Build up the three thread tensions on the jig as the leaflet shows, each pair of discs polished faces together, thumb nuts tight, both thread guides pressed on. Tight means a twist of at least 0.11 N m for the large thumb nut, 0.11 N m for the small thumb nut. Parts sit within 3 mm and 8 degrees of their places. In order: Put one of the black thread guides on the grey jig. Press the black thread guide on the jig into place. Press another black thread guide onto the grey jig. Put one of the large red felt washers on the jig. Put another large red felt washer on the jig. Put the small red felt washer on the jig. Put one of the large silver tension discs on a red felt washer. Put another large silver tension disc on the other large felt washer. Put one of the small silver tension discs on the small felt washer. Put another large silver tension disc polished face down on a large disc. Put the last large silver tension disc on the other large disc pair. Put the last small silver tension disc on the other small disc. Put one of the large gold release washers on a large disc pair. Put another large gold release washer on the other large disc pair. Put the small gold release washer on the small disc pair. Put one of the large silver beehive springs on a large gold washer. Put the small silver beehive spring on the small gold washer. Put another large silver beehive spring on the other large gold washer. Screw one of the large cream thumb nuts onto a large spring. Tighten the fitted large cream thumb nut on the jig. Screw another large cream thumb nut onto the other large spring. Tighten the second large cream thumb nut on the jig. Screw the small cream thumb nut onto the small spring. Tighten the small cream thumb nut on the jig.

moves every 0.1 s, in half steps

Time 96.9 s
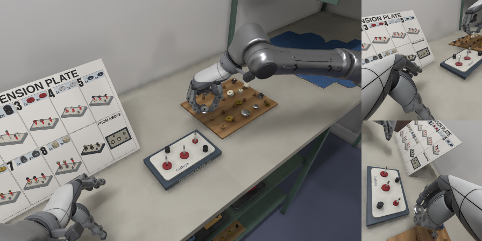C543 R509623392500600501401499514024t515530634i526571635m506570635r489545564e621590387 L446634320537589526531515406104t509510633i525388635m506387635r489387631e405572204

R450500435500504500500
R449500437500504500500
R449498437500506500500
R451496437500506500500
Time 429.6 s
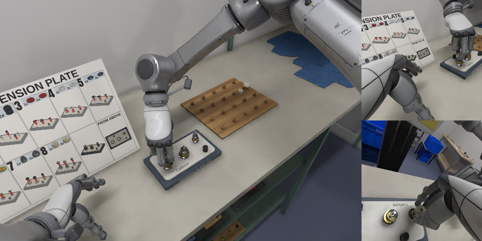C543 R482634357499600500503500400018t515531634i527563636m506567636r489547560e550540383 L445634320537589526531515406104t509510633i525388635m506387635r489387631e405571204

Rt500500499i500501500m500501500
R502498500t500499500i500502500m500502500
Rt499495499i500507499m500506499r500499502
Rt499492500i500514499m500509499r500497506
Rt499495500i498514499m501507500r500497507
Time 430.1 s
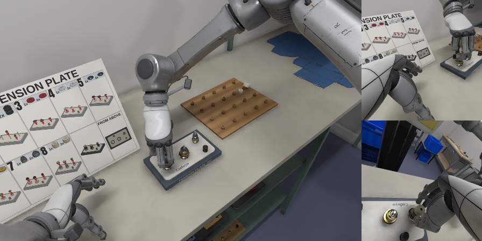C543 R482634357499600500503500400033t514525634i528574635m506575635r489545564e550540383 L445634320538589526531515406104t509510633i525388635m506387635r489387631e405571204

Rt500499500i498507500r500498507
Rt500501500i498500500r500499505
Ri500497501r500500504
hold
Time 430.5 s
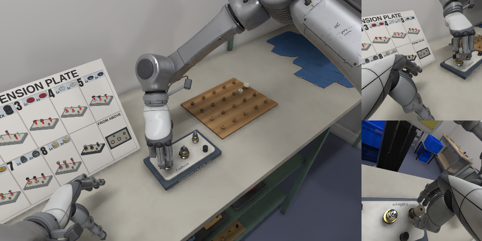C543 R482634357499600500503500400036t514525634i525577635m507577635r489543570e550540383 L445634320538589526531515406104t509510633i525388635m506387635r489387631e405571204

hold
hold
R500492498
R500484498
R500474498
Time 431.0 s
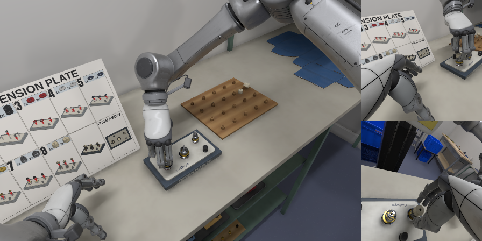C543 R481633357499600500503500400035t514525634i526576636m507577635r489544571e550539383 L445634320538589526531515406104t509510633i525388635m506387635r489387631e405571204

R504470501
R504470501
R504474499
R502480499e494488492
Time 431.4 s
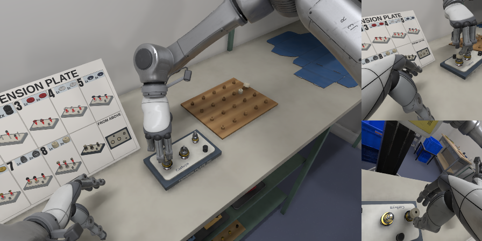C543 R482627357499600500503500400035t514525634i526576636m507577635r489544571e552536383 L445634320538589526531515406104t509510633i525388635m506387635r489387631e405571204

R502486499
hold
hold
R504498501
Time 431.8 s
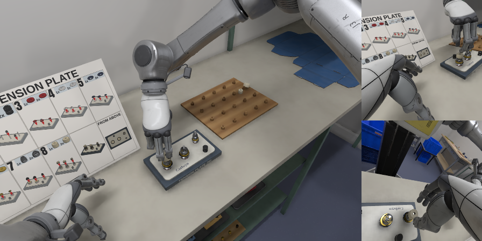C543 R481625357499600500503500400035t514525634i526576636m507577635r489544571e552534382 L445634320538589526531515406104t509510633i525388635m506387635r489387631e405571204

hold
R504498501t500501500m500499500
R511498507500506500500
R519498517500512500500e525512514
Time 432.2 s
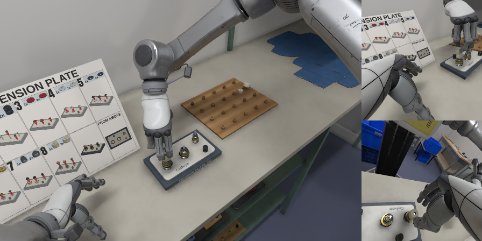C543 R482625358499600500502500400034t514525634i526576636m507576635r489544571e553534382 L445634320538589526531515406104t509510633i525388635m506387635r489387631e405571204

R528500531500522500500e546520523
R533502541500528500500
R536500546500532500500
R536498546500532500500
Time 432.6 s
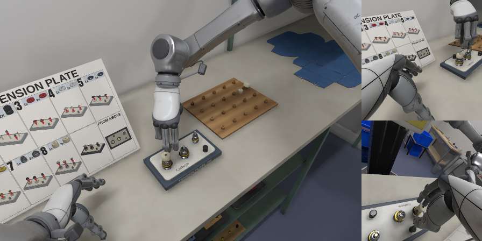C543 R487626364499600500486500401034t515526634i526576636m507576635r489544571e564535386 L445634320538589526531515406104t509510633i525388635m506387635r489387631e405572204

R536498546500532500500e559512518
R536498546500530500500e563518519
R538500546500532500500
R538500546500532500500
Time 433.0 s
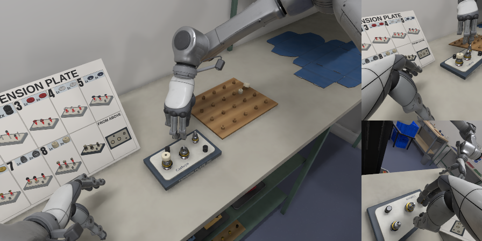C543 R495626375499600500461500408034t515526634i526576636m507576635r489544571e577537389 L445634320538589526531515406104t509510633i525388635m506387635r489387631e405571204

R536500546500532500500
R535496545502530500500
R535494545502530500500e551508502
R536494546500532500500
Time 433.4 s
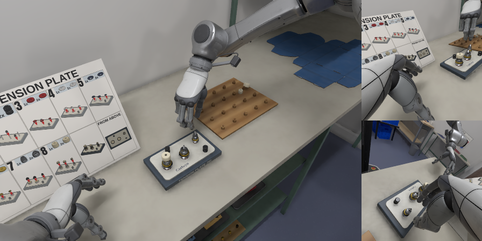C543 R502625385499600501441500419034t515526634i526576636m507576635r489544571e589537390 L445634320538589526531515406104t509510633i525388635m506387635r489387631e405571204

R538498546500532500500
R538500548500532500500
R536502546500530500500
R535502541498530501500
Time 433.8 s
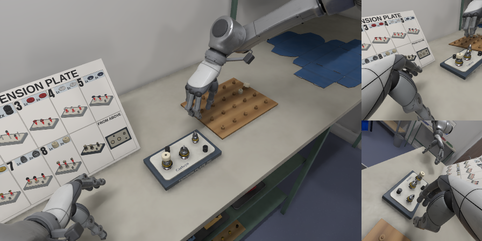C543 R510626395499600500424500435034t515526634i526576636m507576635r489544571e599538389 L446634320537589526531515406104t509510633i525388635m506387635r489387631e405571204

R536502539498532501500e546520498
R538502540498532500500
R539502544498532500500
R539502544498530500500
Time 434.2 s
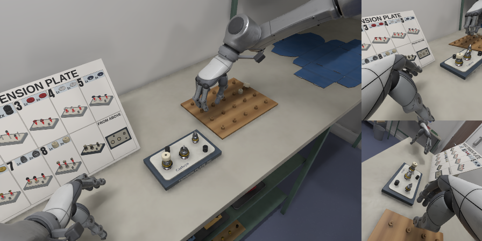C543 R516626403499600498413498451034t515526634i526576636m507576635r489544571e609540388 L446634320537589526531515406104t509510633i525388635m506387635r489387631e405571204

R536504546498530501500
R536504548498532501500
R536506548496532501500
R536506546496530499500
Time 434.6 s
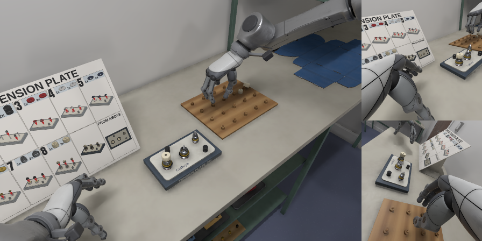C543 R525628414498600496403497475034t515526634i526576636m507576635r489544571e616542386 L446634320537589526531515406104t509510633i525388635m506387635r489387631e405571204

R537506544498532500500e526516496
R535504543498532500500
R535504541498532501500
R535502543498530501500
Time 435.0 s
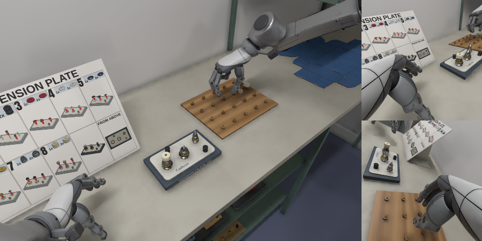C543 R531629423497600494400497494034t515526634i526576636m507576635r489544571e622544385 L446634320537589526531515406104t509510633i525388635m506387635r489387631e405571204

R535504543498532500500
R535506543498532500500
R535506543498532500500
R535504543498530500500
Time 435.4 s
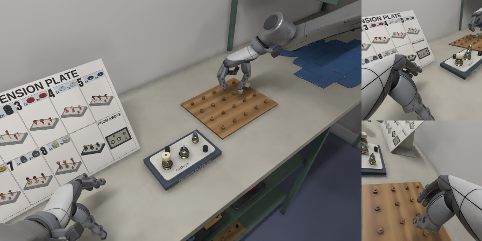C543 R539631433495600492402497520034t515526634i526576636m507576635r489544571e625545383 L446634320537589526531515406104t509510633i525388635m506387635r489387631e405571204

R532502540498528500500
R527500535498524500500e506512499
R520500527500518500500
R512500517500514500500
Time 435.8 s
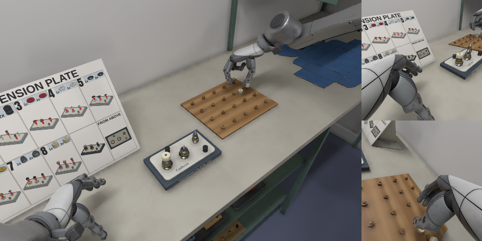C543 R544631441494599491407497536034t515526634i526576636m507576635r489544571e627546383 L446634320537589526531515406104t509510633i525388635m506387635r489387631e405572204

R504498507
hold
R501498496
hold
hold
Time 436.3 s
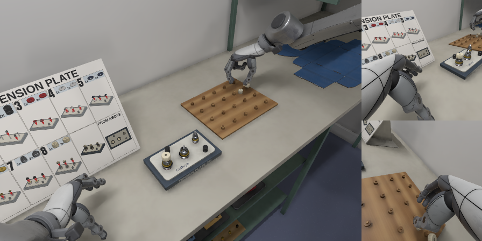C543 R545632442493599492408497540034t515526634i526576636m507576635r489544571e627546383 L446634320537589526531515406104t509510633i525388635m506387635r489387631e405572204

hold
R499496496
R497496495
hold
hold
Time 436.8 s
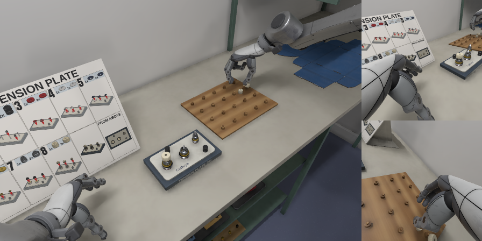C543 R545631442493599492408497540034t515526634i526576636m507576635r489544571e627546383 L446634320537589526531515406104t509510633i525388635m506387635r489387631e405572204

hold
Re499512504
Re507524504
Re510532502
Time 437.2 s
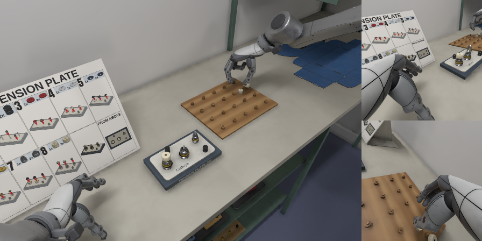C543 R545631442494599492408497540034t515526634i526576636m507576635r489544571e628548383 L446634320537589526531515406104t509510633i525388635m506387635r489387631e405571204

R500498498e510534502
Re510536502
Re510536502
Re508538502
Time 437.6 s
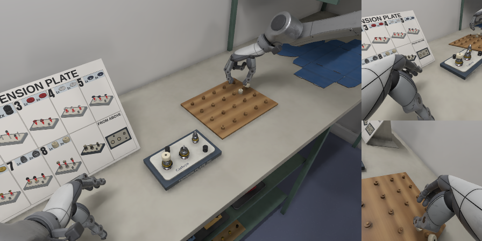C543 R545631442494599492408497540034t515526634i526576636m507576635r489544571e631555383 L446634320537589526531515406104t509510633i525388635m506387635r489387631e405571204

Re508538502
Re505538503
Re506538501
Re504540501
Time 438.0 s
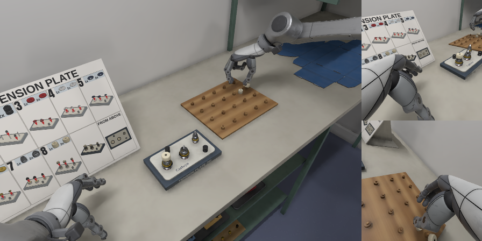C543 R545632442493599492408497540034t515526634i526576636m507576635r489544571e634562382 L446634320537589526531515406104t509510633i525388635m506387635r489387631e405572204

Re504542501
Re501546502
hold
hold
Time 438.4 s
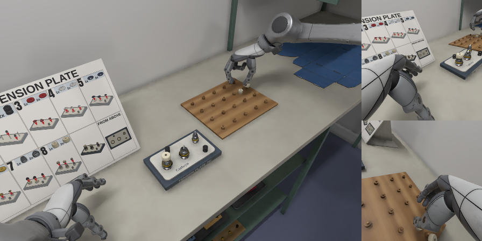C543 R545632442493599492408497540034t515526634i526576636m507576635r489544571e635569382 L446634320537589526531515406104t509510633i525388635m506387635r489387631e405572204

Re498568500 Le497502503
Re499592498
Re495586497
Re490558498
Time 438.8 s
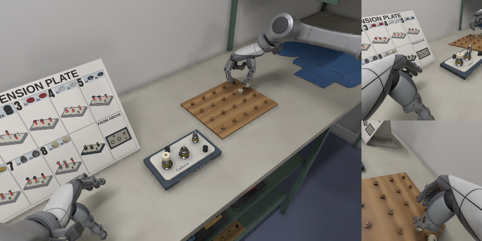C543 R545631442493599492408497540034t515526634i526576636m507576635r489544571e635582381 L446634320537589526531515406104t509510633i525388635m506387635r489387631e405572204

hold
hold
hold
hold
R502498499
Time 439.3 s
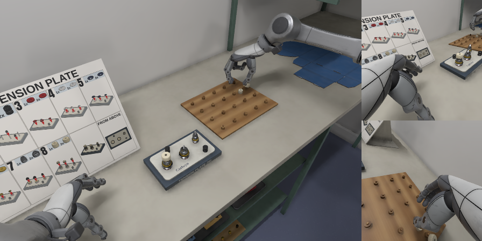C543 R545631442493599492408497540034t515526634i526576636m507576635r489544571e635586381 L446634320537589526531515406104t509510633i525388635m506387635r489387631e405572204

R509500506495502503500
R515504516490506506500
R526508531486508509500
R533514541481510510500
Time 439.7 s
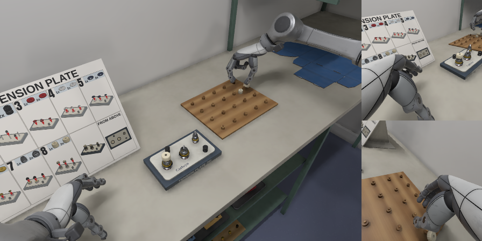C543 R548632446489598486410496543034t515526634i526576636m507576635r489544571e634588381 L446634320537589526531515406104t509510633i525388635m506387635r489387631e405572204

R539518544479512511500
R537518544478512513500
R536516539479512511500
R531514534481512512500
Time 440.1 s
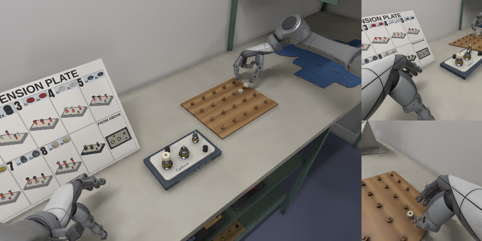C543 R555636455479593471414496551034t515526634i526576636m507576635r489544571e628594383 L446634320537589526531515406104t509510633i525388635m506387635r489387631e405572204

R526512529486510509500
R523512524488506505500
R517510516493504503500
R512508511
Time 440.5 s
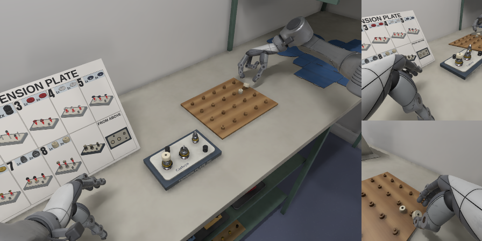C543 R560639460472589464417496555034t515526634i526576636m507576635r489544571e621596385 L446634320537589526531515406104t509510633i525388635m506387635r489387631e405572204

R507502504
hold
R501496496
hold
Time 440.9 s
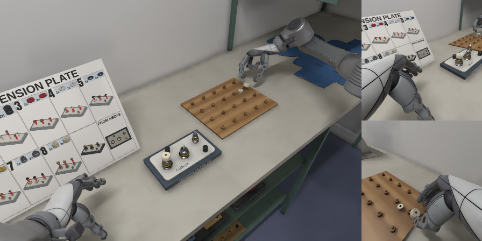C543 R561640461472589464417496556034t515526634i526576636m507576635r489544571e620596386 L446634320537589526531515406104t509510633i525388635m506387635r489387631e405572204

hold
R499502496
R497506495
R496514493
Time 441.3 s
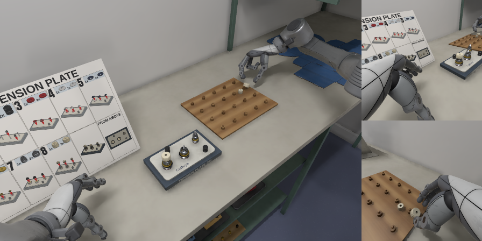C543 R560641461472589464417496556034t515526634i526576636m507576635r489544571e620597386 L446634320537589526531515406104t509510633i525388635m506387635r489387631e405572204

R494518490
R492518490
R494516490
R496512493
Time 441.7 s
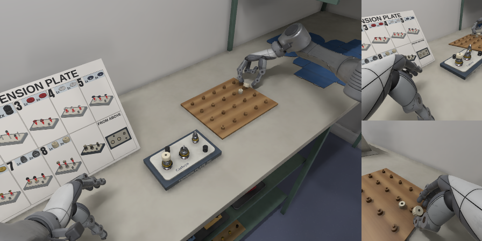C543 R559645460472589464417497556034t515526634i526576636m507576635r489544571e620599385 L446634320537589526531515406104t509510633i525388635m506387635r489387631e405572204

R497506495
R499500496
hold
hold
hold
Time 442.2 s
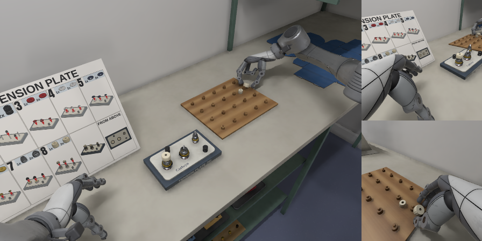C543 R559646459472589464417496556034t515526634i526576636m507576635r489544571e620599385 L446634320537589526531515406104t509510633i525388635m506387635r489387631e405572204

R499496494
Ri500498500m500498500
Rt501504500i500494500m500495500
Rm500495500
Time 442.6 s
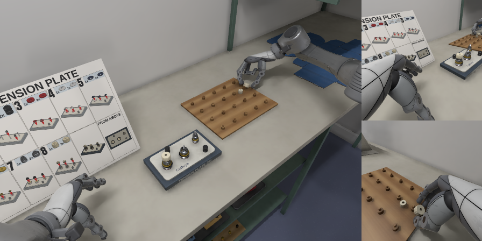C543 R559646459472589464417496556029t515528634i526572636m507573636r489544571e621599385 L446634320537589526531515406104t509510633i525388635m506387635r489387631e405572204

Ri500494500m500495500
Rt500503501i500494500m500495500
Rt500503501i500494500m500495500
Rt501504500i500494500m500495500
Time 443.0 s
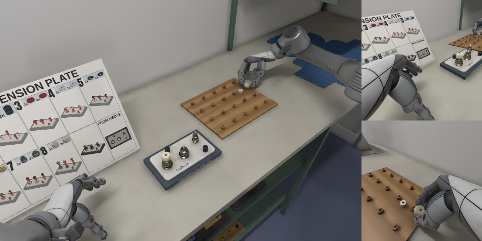C543 R559646459472589464417496556020t515530635i526566636m507567636r489544571e621599385 L446634320537589526531515406104t509510633i525388635m506387635r489387631e405572204

Rt500501500i499499500m500494500
Rt501506499i499497499m500498499
Rt501511497i499496498m500497498r500500497
Rt501511497
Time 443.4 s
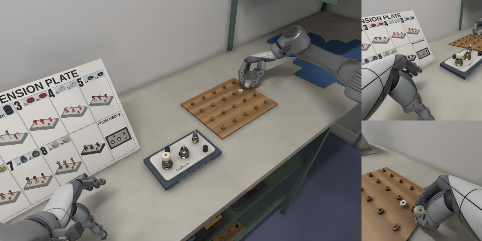C543 R559646459472589464417496556018t515531635i526565636m507566636r489544571e621599385 L446634320537589526531515406104t509510633i525388635m506387635r489387631e405572204

Rt501508498m500498499r500500497
Rt500506499r500500497
Rt500506498m500496498r500500497
Rt500507498r500500497
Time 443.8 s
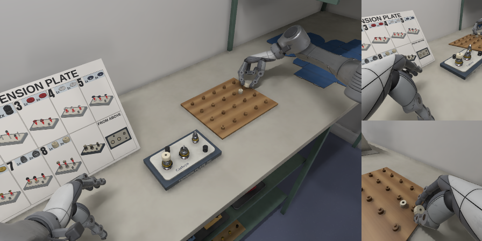C543 R559646459472589464417497556018t515532634i526565635m507566635r489544566e621599385 L446634320537589526531515406104t509510633i525388635m506387635r489387631e405572204

Rt500508498r500501497
Rt500508498
Rt500508498r500501498
Rt500508498r500501498
Rt500508498
R501494496t500508498
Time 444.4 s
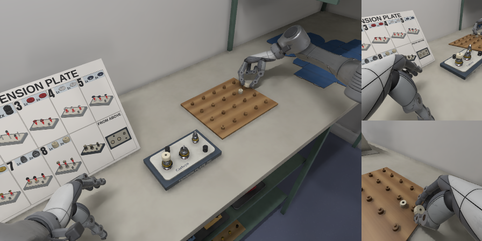C543 R559646459472589464417496556018t515532634i526565635m507566635r489546562e621599385 L446634320537589526531515406104t509510633i525388635m506387635r489387631e405572204

R500488498t500509498
R500484498t500509498i499495499
R500480500t500509498r500501499
R502478499t500509498
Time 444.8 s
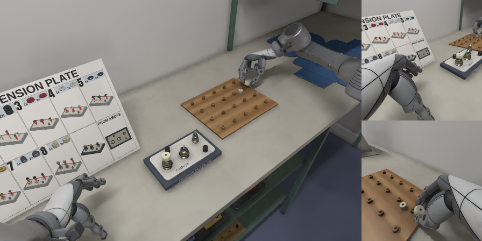C543 R559644459472589464417496556018t515532634i526565636m507566635r489546562e621598385 L446634320537589526531515406104t509510633i525388635m506387635r489387631e405572204

R505478497t500509498
R503486497t500509498m499496498
hold
R499496498t500509498r500500499
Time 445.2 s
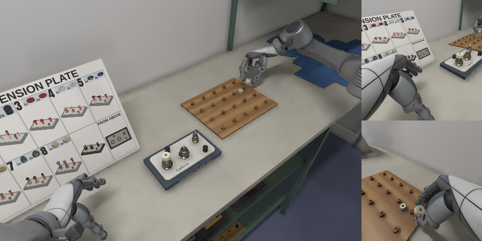C543 R560641459472589464417496556017t515532634i526565636m506566635r489547561e622597385 L446634320537589526531515406104t509510633i525388635m506387635r489387631e405572204

Rt500509498
Rt500509498
Rt500508498
R497494493502498499500t500505499i499498499m500496499r500500501
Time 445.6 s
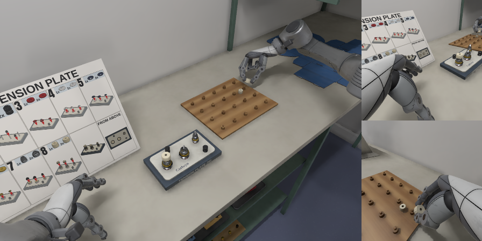C543 R559641459472589464417497556016t516533634i526563635m506567635r489547560e621597385 L446634320537589526531515406104t509510633i525388635m506387635r489387631e405572204

R491490486507494496500t499505499r500499502
R485484478514490493500t499505499
R478480470521486491500t499505499i500499500r500499502
R473476465525484489500t499506498
